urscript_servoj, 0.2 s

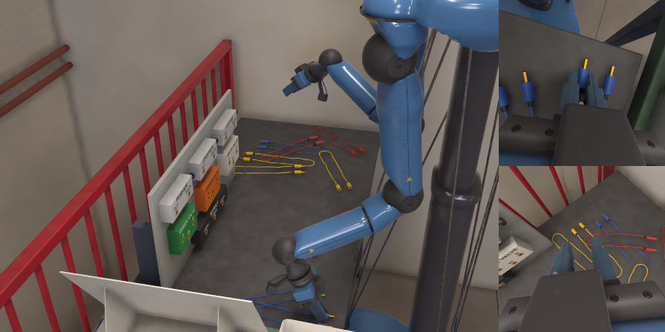R joints 28 -16 136 0 -72 0, 429 -401 333, 66 -35 -67, -47 -88 0, 28. L joints 25 -17 88 -8 -95 162, 184 296 17, -42 -5 -91, -11 99 0, 13. Torso joints 831. Base. Camera 32 1381 1157, 25 -81 -53, -96 -28 -3
servoj([0.4890, -0.2764, 2.3727, 0.0003, -1.2596, 0.0035]) # right
rq_move(180) # right
servoj([0.4302, -0.2977, 1.5383, -0.1338, -1.6574, 2.8351]) # left
rq_move(219) # left
set_torso([0.831])
set_base([0.000, 0.000, 0.0000])

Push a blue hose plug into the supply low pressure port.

servoj([0.4884, -0.2761, 2.3729, -0.0003, -1.2604, 0.0040]) # right
servoj([0.4308, -0.2969, 1.5342, -0.1327, -1.6542, 2.8342]) # left
rq_move(255) # left
set_base([0.000, 0.000, -0.0001])
